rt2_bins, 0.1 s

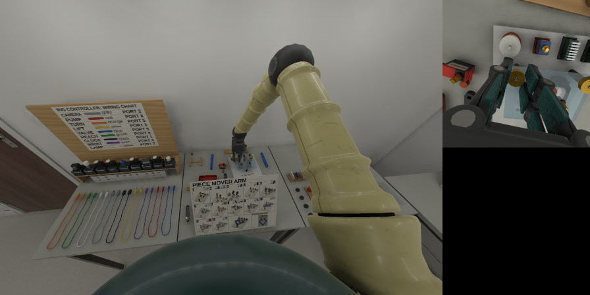R 798 -175 70, 0 0 -100, -9 -100 0, 22. Base. Head -5 45. Camera 131 -8 853, 70 -6 -71, -9 -100 0

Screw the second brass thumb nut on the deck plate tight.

0 128 128 128 128 128 128 171 128 128 128 128 128
